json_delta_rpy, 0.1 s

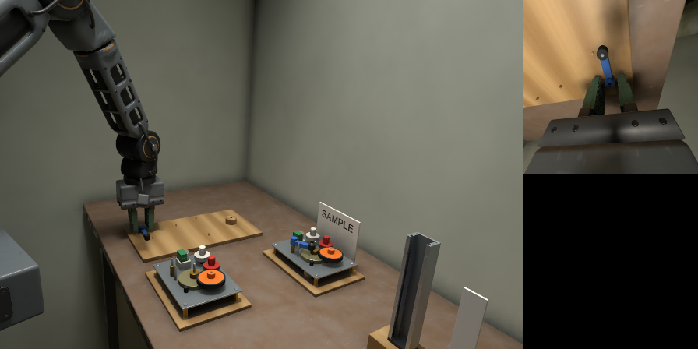R 464 108 29, 0 0 -100, -95 30 0, 23. Base. Camera 22 -636 422, 72 62 -30, 67 -74 6

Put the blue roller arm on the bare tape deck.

{}
